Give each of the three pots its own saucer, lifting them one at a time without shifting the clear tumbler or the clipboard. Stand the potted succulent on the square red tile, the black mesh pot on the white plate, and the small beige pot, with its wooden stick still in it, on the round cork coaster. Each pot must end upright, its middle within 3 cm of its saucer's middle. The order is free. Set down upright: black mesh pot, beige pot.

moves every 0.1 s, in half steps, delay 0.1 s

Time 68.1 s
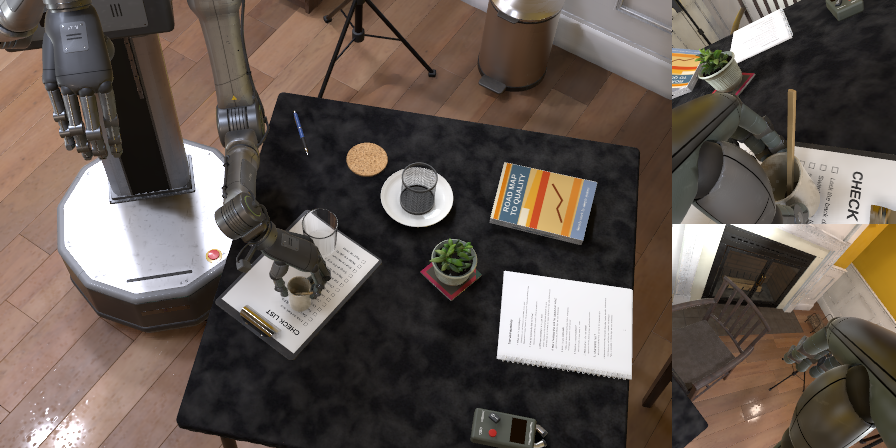C557 R419763469500600500517500401114t518487647i525624648m505625649r485625645l467623622e364770526 L480947496500599483400500500043t518475648i525414650m504414649r485421645l468419630e446917589

L498470501
L498470501
L499472503
L499476503
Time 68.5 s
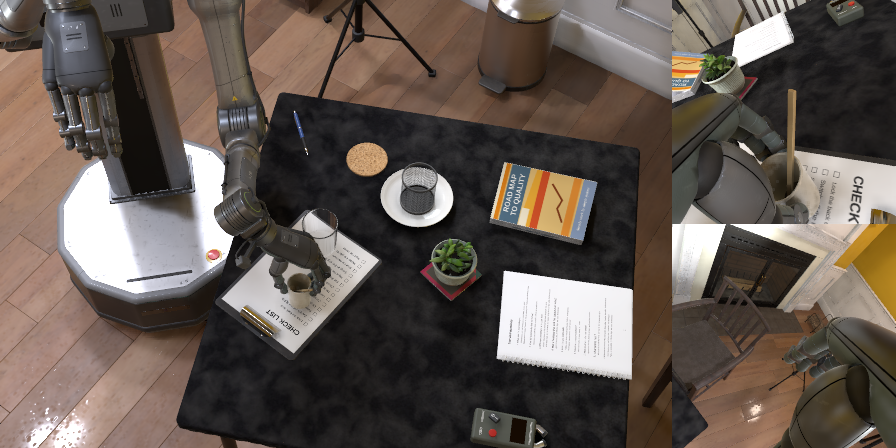C557 R419763469500600500517500401114t518487647i525624648m505625649r485625645l467623622e364770526 L480943496500598483400500500043t518475648i525414650m504414649r485421645l468419630e446917588

L498480501
hold
hold
L497494502
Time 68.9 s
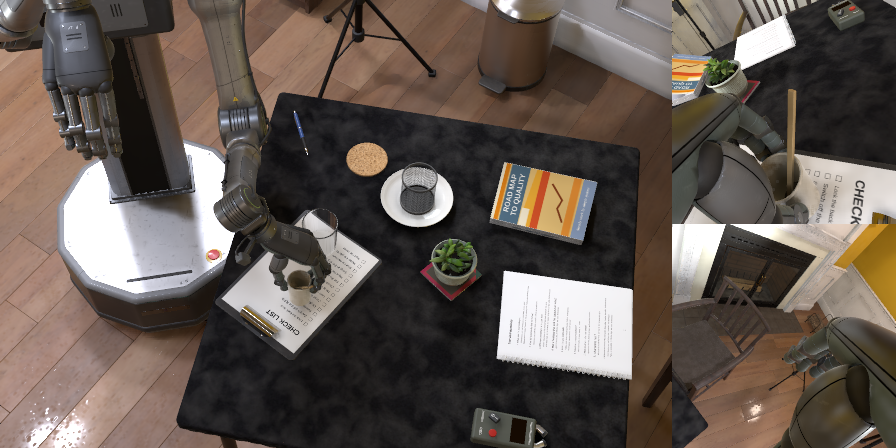C557 R419763469500600500517500401114t518487647i525624648m505625649r485625645l467623622e364770526 L480940496500598483400500500043t518475648i525414650m504414649r485421645l468419630e447916587

hold
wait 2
L498490501500502500500
L498484501500504500500
L499474503500508500500
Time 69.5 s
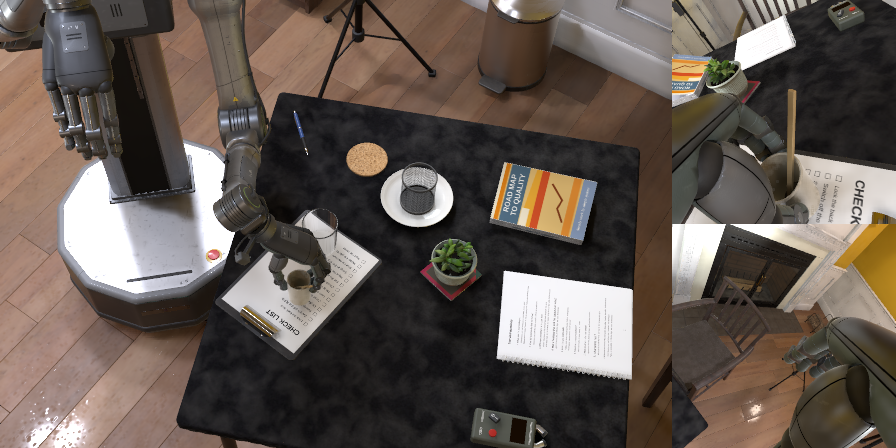C557 R419763469500600500517500401114t518487647i525624648m505625649r485625645l467623622e364770526 L480940496500599483400500500043t518475648i525414650m504414649r485421645l468419630e447916587

L499466503500510500500
L499458505500512500500
L499452505500514500500
L500444504500516500500
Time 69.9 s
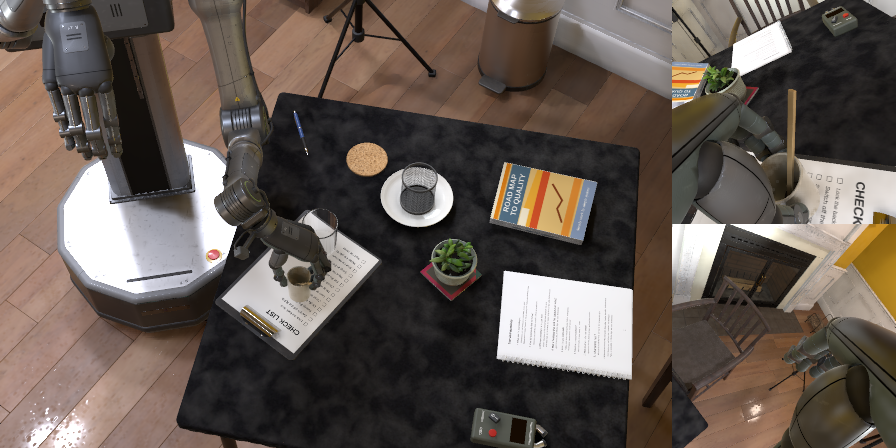C557 R419763469500600500517500401114t518487647i525624648m505625649r485625645l467623622e364770526 L480936496499599483400500505043t518475648i525414650m504414649r485421645l468419630e449916587

L500436504500518500500
L502432508500518500500
L503430512500520500500
L505436520500520500500
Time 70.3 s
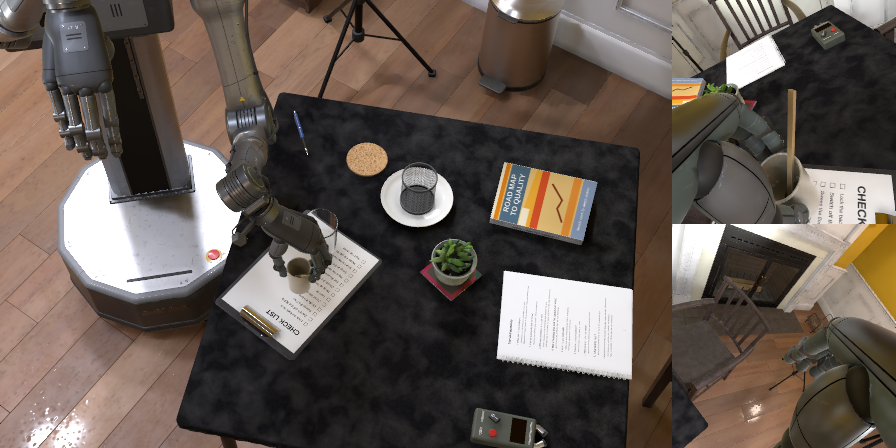C557 R419763469500600500517500401114t518487647i525624648m505625649r485625645l467623622e364770526 L480927497497599483401500514043t518475648i525414650m504414649r485421645l468419630e452915586

L509444530500520500500
L512456539500518500500
L517468551500516500500
L520480560500514500500
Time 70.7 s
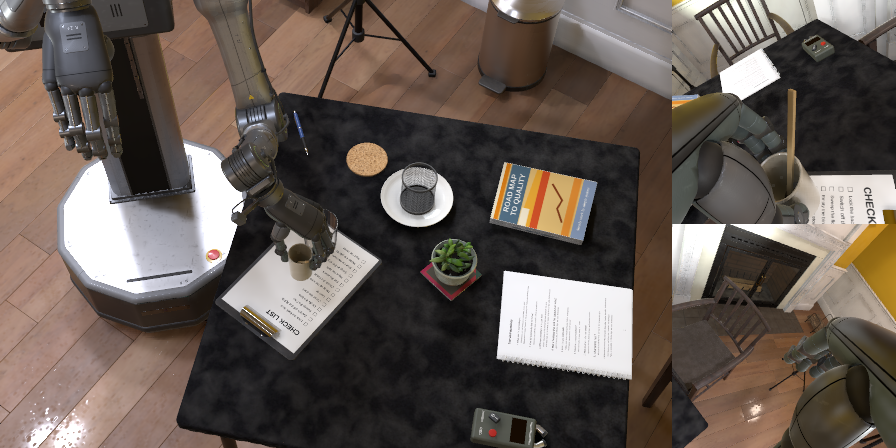C557 R419763469500600500517500401114t518487647i525624648m505625649r485625645l467623622e364770526 L482918500496598483403500524043t518475648i525414650m504414649r485421645l468419630e459914587

L523488568500512500500
L526494573500510500500
L527496575500510500500
L530496576500510500500
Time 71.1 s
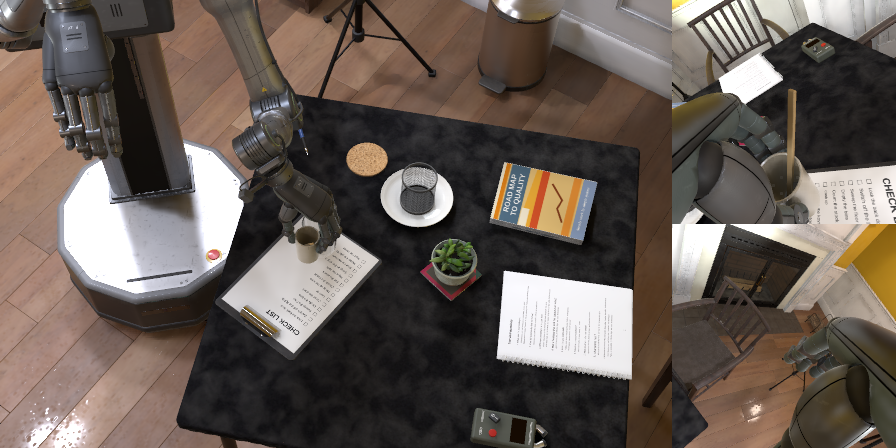C557 R419763469500600500517500401114t518487647i525624648m505625649r485625645l467623622e364770526 L485916510495598483405500531043t518475648i525414650m504414649r485421645l468419630e467915596

L528496577500510500500
L527496575500510500500
L527496575500510500500
L527496575501510502500
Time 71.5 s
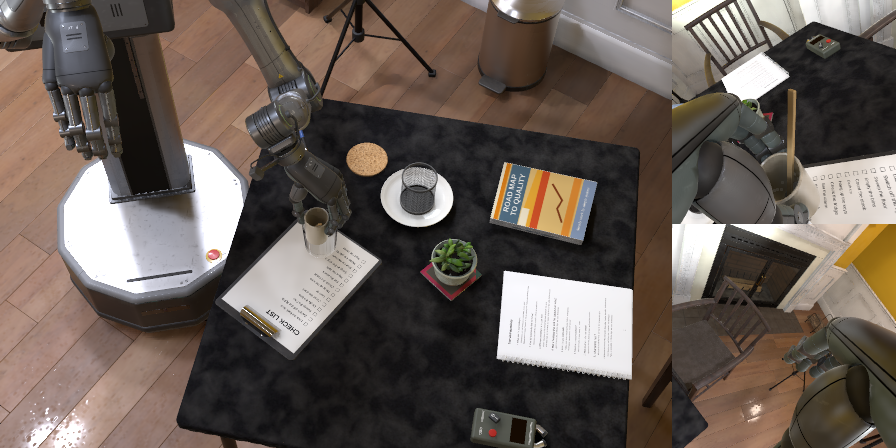C557 R419763469500600500517500401114t518487647i525624648m505625649r485625645l467623622e364770526 L490916521494598483407500536043t518475648i525414650m504414649r485421645l468419630e477914608

L527498575501510502500
L527498575501510502500
L527500575
L527500575
